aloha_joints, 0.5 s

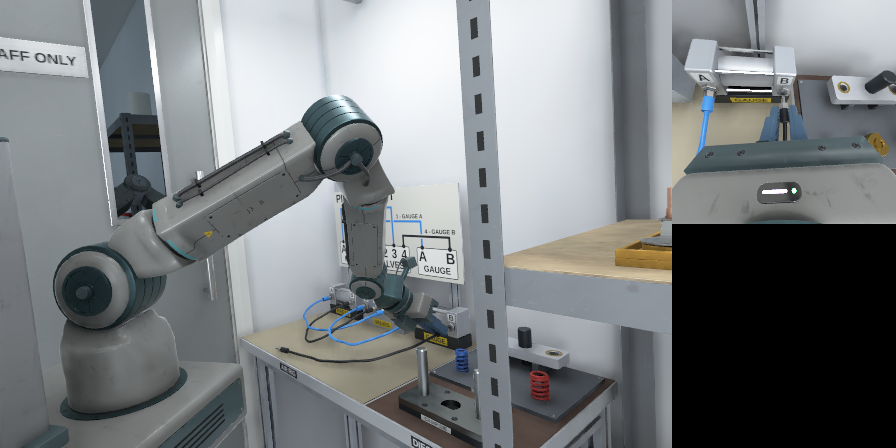R joints 76 59 46 114 -145 44 -74, 529 -407 62, 52 -55 -66, -56 -80 22, 13. Torso joints 538. Base. Camera -398 -489 389, 95 31 -8, 30 -95 -8
[1.319, 1.027, 0.810, 1.995, -2.533, 0.771, -1.297, 0.12, 0.538, 0.000, 0.000, 0.000]

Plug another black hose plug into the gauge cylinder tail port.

[1.298, 1.035, 0.800, 1.959, -2.523, 0.761, -1.309, 0.00, 0.538, 0.000, 0.000, 0.000]
